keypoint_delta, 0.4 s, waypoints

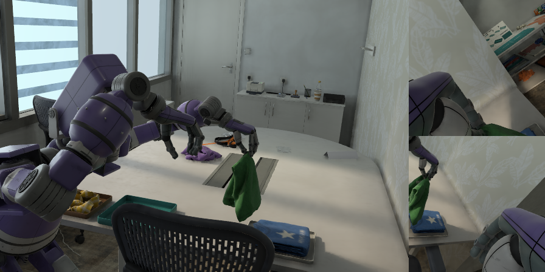R -38 309 1004, 18 98 10, 87 -21 45, 27, tips 15 26 124, 21 68 125, 4 67 125, -13 69 122. L 191 434 1427, 33 94 -9, -90 34 27, 0, tips 16 -35 125, 20 -50 126, 8 -49 126, -13 -47 122. Base. Camera 782, 1 26 97, 100 -6 0

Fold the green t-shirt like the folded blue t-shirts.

R500500500504499502496501498t500500500i500500500m500500500 L500483464500500497500500496t503468486i500518492m497509495r500500500
